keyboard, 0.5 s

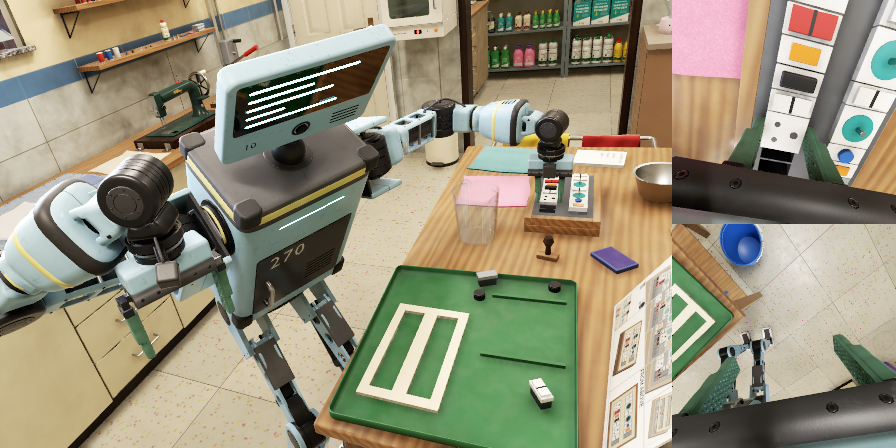R -274 420 540, 0 100 0, -78 0 -63, 110. L 490 699 1262, 0 100 0, 91 0 -42, 44. Base. Camera 757, -8 48 88, 99 16 0

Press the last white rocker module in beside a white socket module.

L> a1 r17 s2 z14
